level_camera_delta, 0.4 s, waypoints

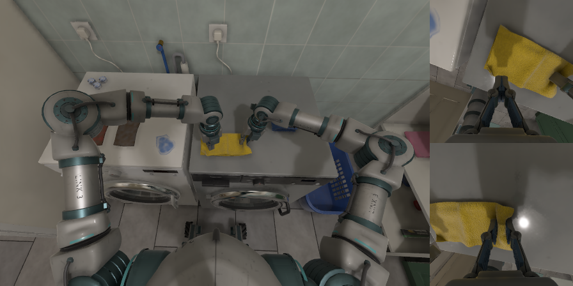R 126 690 394, -19 98 1, 98 19 -1, 15. L -17 646 347, 0 100 0, 92 0 39, 0. Base. Head 2 61. Camera 1558, 0 87 49, 100 0 0

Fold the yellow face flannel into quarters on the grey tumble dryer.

R499503500500500500499 L495527510500478500501 B500500500
